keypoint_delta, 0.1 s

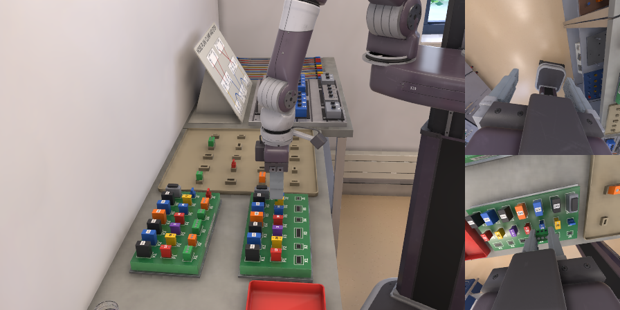R 76 544 869, 0 100 1, 12 -1 99, 24. L 418 450 539, 0 100 0, -81 0 59, 94. Base. Camera 644, -2 46 89, 100 4 0

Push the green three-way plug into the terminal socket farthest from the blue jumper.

R512502447504500520498501474 L500500500500500500500500500 B500500500
